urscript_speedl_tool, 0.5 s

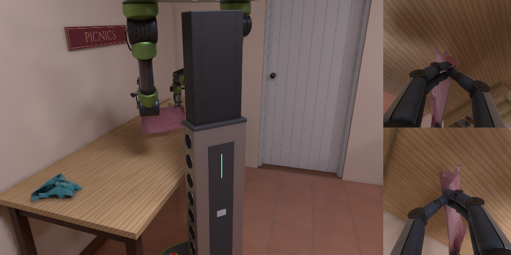R -116 514 1870, -5 99 12, 38 13 -92, 0, tips 0 -5 145, 12 2 146, -12 6 147. L -320 514 1779, -5 99 12, -44 -13 89, 0, tips 0 8 144, 12 -4 147, -12 -4 146. Base. Camera 726, -1 34 94, 100 3 0

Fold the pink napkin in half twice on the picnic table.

speedl(in_tool([0.002, 0.004, -0.003, 0.00, 0.00, 0.00]), a=5) # right
rq_move(255) # right
set_thumb([0.000, 0.000, 0.000]) # right
set_index([0.000, 0.000, 0.000]) # right
set_middle([0.000, 0.000, 0.000]) # right
speedl(in_tool([-0.001, -0.004, -0.003, 0.00, 0.00, 0.00]), a=5) # left
rq_move(255) # left
set_thumb([0.000, 0.000, 0.000]) # left
set_index([0.000, 0.000, 0.000]) # left
set_middle([0.000, 0.000, 0.000]) # left
set_base([0.000, 0.001, 0.000])
